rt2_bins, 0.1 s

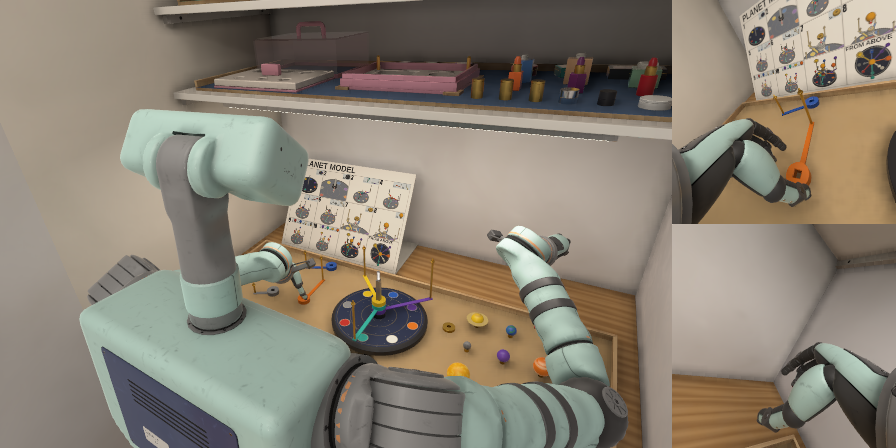R 670 -295 201, 52 6 -85, 71 -58 40, 35, tips 13 6 104, 13 71 105, 5 37 62. L 477 259 50, 25 -24 -94, -68 -73 1, 35, tips 13 -7 105, 13 -72 105, 5 -37 62. Base. Camera -220 -345 737, 72 50 -48, 54 -84 -6

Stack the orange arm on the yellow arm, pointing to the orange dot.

0 128 128 128 128 128 128 144 128 128 128 128 128 128 128 128 128 128 128 127 128 128 128 145 128 128 128 128 128 128 128 128 128 128 128 128
